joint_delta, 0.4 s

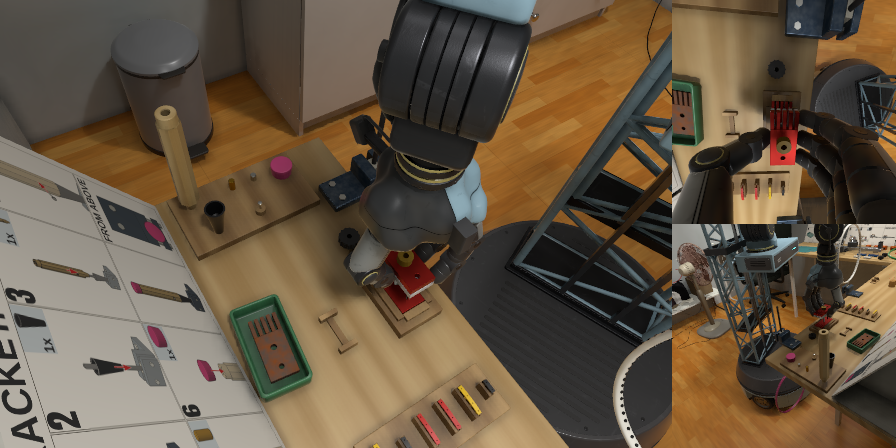R joints 81 42 54 128 -55 43 -145, 442 -287 76, -7 3 -100, -93 37 7, 29, tips 0 -28 175, 30 24 178, 0 25 178, -30 25 178. Torso joints 479. Camera 744 -207 578, -49 -28 -83, -58 81 7

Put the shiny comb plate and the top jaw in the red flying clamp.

R495503494500494496505485t500510498i500494498m500496499r500495498
